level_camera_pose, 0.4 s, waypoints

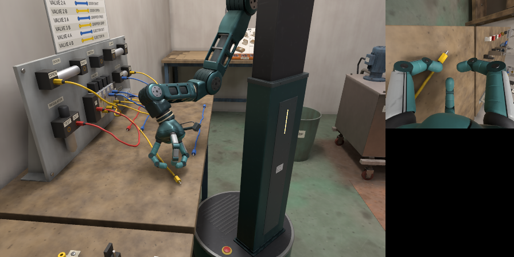R -70 449 693, 9 69 -72, -68 -49 -55, 32, tips 0 -25 136, 21 12 137, -21 12 136. Base. Camera 1290, -1 42 91, 100 2 0
R482612423509569428432451445032t500500500i500500500m500500500 B500500500

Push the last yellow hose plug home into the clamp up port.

R483613422514571431433456441032i500499500
